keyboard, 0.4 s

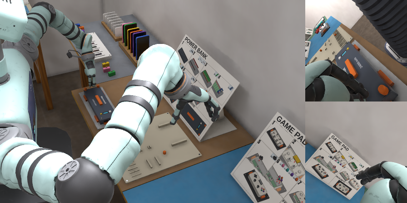R 111 575 642, 0 100 0, 97 0 24, 81, tips 13 -10 103, 18 89 104, 3 89 105. L -266 1009 1355, 0 100 0, -44 0 90, 0, tips 12 -37 104, 20 -41 105, 6 -45 104. Base. Camera 1064, 1 63 77, 100 -2 0

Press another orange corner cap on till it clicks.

L> a22 f7 s11 middle -1 2 0
